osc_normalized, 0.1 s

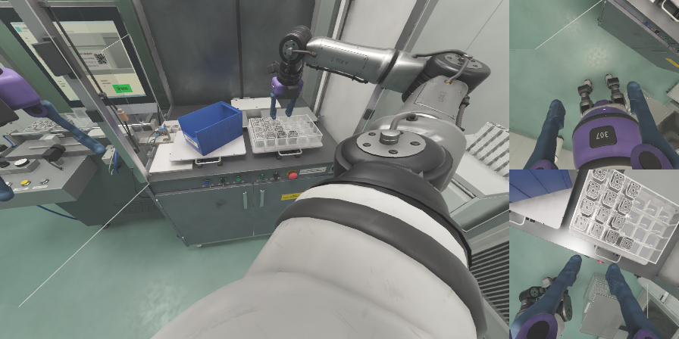R 354 -585 193, 16 -13 -98, -60 -80 1, 42. L 443 -38 308, 0 0 -100, 0 -100 0, 100. Camera 88 -65 491, 42 -57 -71, -81 -59 0

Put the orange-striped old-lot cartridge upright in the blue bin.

[-0.016, -0.092, -0.053, -0.009, -0.032, -0.077, 0.17, 0.000, 0.000, 0.000, 0.000, 0.000, 0.000, -1.00]
